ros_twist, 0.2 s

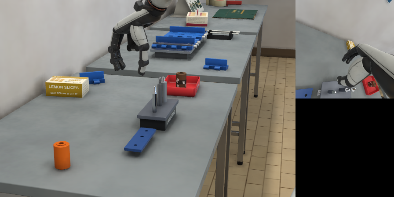R 721 -34 1035, 0 0 -100, 97 -24 1, 69, tips 22 21 177, 34 111 179, 9 112 178, -14 57 94, -30 55 85. Base. Camera -4 1235 1404, 44 -84 -31, -89 -46 0

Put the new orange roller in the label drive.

twist: {linear: {x: 0.000, y: 0.244, z: -0.018}, angular: {x: 0.00, y: -0.02, z: 0.18}}
gripper: {position: 0.070}
thumb: {thumb_x: 0.000, thumb_y: -0.007, thumb_z: 0.000}
index: {index_x: 0.000, index_y: 0.008, index_z: 0.000}
middle: {middle_x: 0.000, middle_y: 0.000, middle_z: 0.000}
ring: {ring_x: 0.000, ring_y: 0.000, ring_z: 0.000}
little: {little_x: 0.000, little_y: 0.000, little_z: 0.000}
cmd_vel: {linear: {x: 0.000, y: 0.000}, angular: {z: 0.00}}
